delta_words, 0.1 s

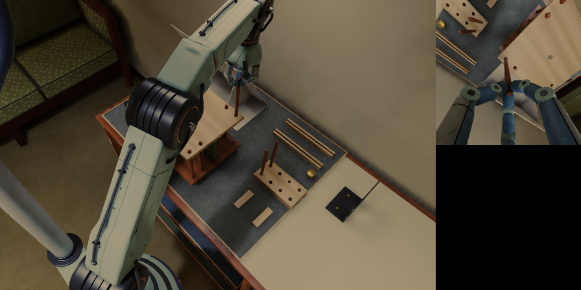R 64 663 669, -6 100 6, -85 -8 52, 7, tips 0 -10 146, 10 6 148, -10 6 148. Base. Camera 1876, 0 83 56, 100 0 0

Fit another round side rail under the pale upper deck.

R left 1 down 37 away 1 close 7t500507496i488494494m512494494 B500500500
